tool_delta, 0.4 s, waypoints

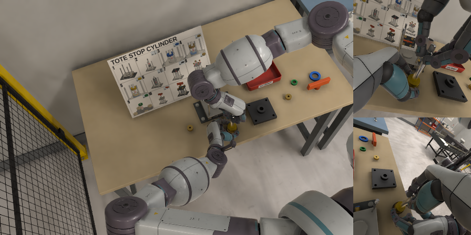R 75 1211 604, 0 100 1, 93 0 -37, 3, tips 19 44 152, 34 69 154, 9 66 153. L 71 1315 603, 62 65 45, 59 0 -81, 22, tips 21 -28 153, 23 -85 155, 9 -56 79. Base. Camera 1350, -11 89 45, 99 12 0

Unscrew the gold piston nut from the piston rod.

R500501500499499596497t506521493i498489496m499492496 L500500500506500495485t501477494i503522494m500501501 B500500500
